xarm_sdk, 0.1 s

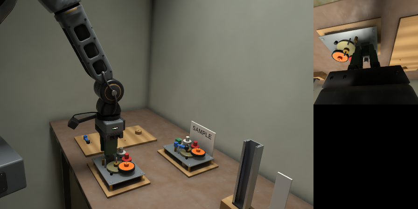R 415 -111 71, 0 0 -100, 25 97 0, 19. Base. Camera 22 -636 422, 72 62 -30, 67 -74 6
arm.set_servo_cartesian([414.6, -110.5, 71.0, 179.9, 0.0, 165.2])
arm.set_gripper_position(173)
base.move(0.0, 0.0, 0.0)

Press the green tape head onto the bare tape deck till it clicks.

arm.set_servo_cartesian([415.6, -111.0, 67.1, 179.9, 0.0, 165.2])
arm.set_gripper_position(3)
base.move(0.1, 0.0, 0.0)
